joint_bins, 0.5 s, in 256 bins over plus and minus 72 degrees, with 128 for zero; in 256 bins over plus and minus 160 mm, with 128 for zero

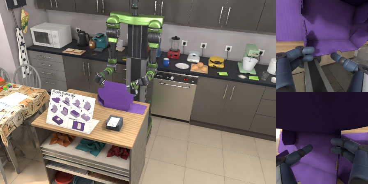R joints 2 2 99 64 -84 73, 554 -83 83, 44 38 -82, 19 -92 -33, 42, tips 0 -30 130, 12 29 131, -12 28 131. L joints 2 -9 113 63 -95 96, 423 79 86, 12 -39 -91, -5 -92 39, 39, tips 0 29 130, 12 -25 129, -12 -28 131. Torso joints 728. Base. Camera 2192 637 1249, -82 -22 -52, -28 96 4

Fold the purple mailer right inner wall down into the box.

128 128 128 128 128 128 94 128 128 128 128 128 128 128 129 128 128 141 114 129 127 130 81 128 128 128 128 127 129 128 128 128 128 128 128 128
